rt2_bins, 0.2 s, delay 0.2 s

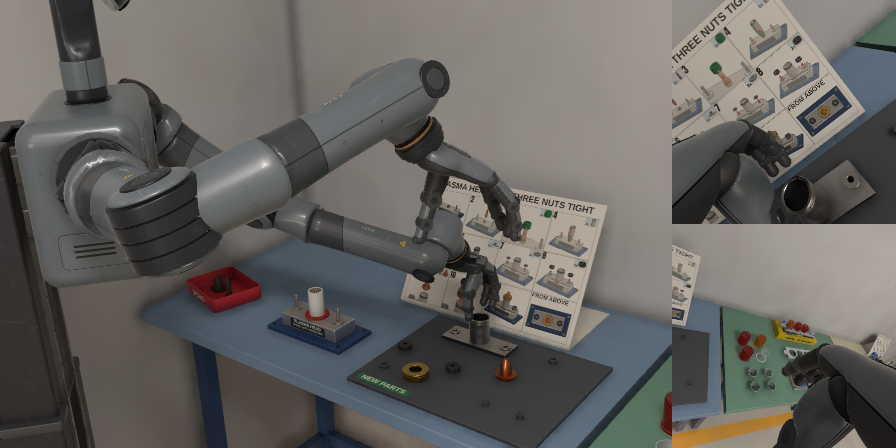R 543 -269 440, 0 0 -100, 100 0 0, 96, tips 17 -13 122, 29 106 123, 6 107 125, -18 107 121. L 713 178 84, 0 0 -100, -77 -63 0, 54, tips 17 -12 124, 27 -82 125, 6 -82 124, -13 -41 66. Camera 231 -1270 853, 13 93 -35, 98 -16 -7

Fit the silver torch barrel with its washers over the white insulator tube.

0 128 128 128 128 128 128 0 128 128 128 128 128 128 128 128 128 128 128 128 128 128 112 128 128 126 112 128 128 128 128 128 128 128 128 128 128 128 128
